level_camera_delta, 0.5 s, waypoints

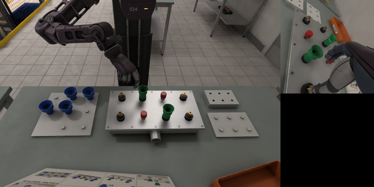R -35 429 451, 0 99 -11, 84 -6 -55, 62, tips 13 2 105, 20 77 105, 5 77 106, -8 34 55, -18 34 49. Base. Camera 583, 2 74 67, 100 -3 0

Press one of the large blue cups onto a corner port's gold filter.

R308572526503500499501t500500500i500500500m500500500r500500500l501499501 B500500500
